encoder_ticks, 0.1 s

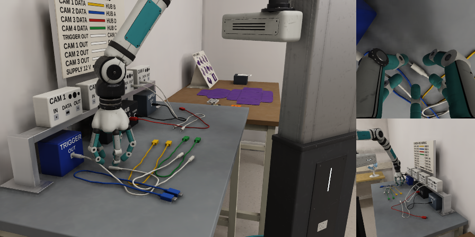R joints -88 76 67 -4 35 -124, 92 636 41, 4 3 -100, -81 -58 -5, 49, tips 0 -33 147, 31 -10 146, 19 27 147, -19 27 146, -31 -10 146. Torso joints 930. Base. Camera -721 847 401, 85 -45 -29, -47 -88 0
1047,2912,2816,2002,2441,632,49,0,-33,147,31,-10,146,19,27,147,-19,27,146,-31,-10,146,930,0,0,2048

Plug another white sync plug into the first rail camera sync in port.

1046,2898,2829,2003,2440,610,50,0,-33,146,31,-10,146,19,27,146,-19,27,146,-31,-10,146,930,0,0,2048
